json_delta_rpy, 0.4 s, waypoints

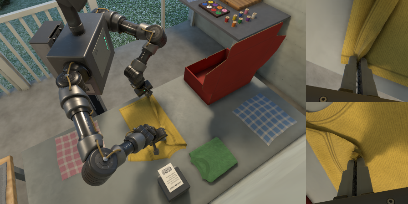R 470 -314 806, 40 28 -87, -79 -38 -48, 3. L 352 1 802, 25 17 -95, -78 -55 -30, 4. Base. Camera 487 -735 1777, -8 57 -82, 100 8 -5

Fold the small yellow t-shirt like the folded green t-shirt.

{"right": {"position": {"x": -0.6, "y": -0.2, "z": -3.9}, "rotation": {"roll": 0.2, "pitch": -0.7, "yaw": -0.2}, "grip": 0.01}, "left": {"position": {"x": 0.5, "y": -0.2, "z": -2.0}, "rotation": {"roll": 0.2, "pitch": -0.3, "yaw": 0.0}, "grip": 0.06}}
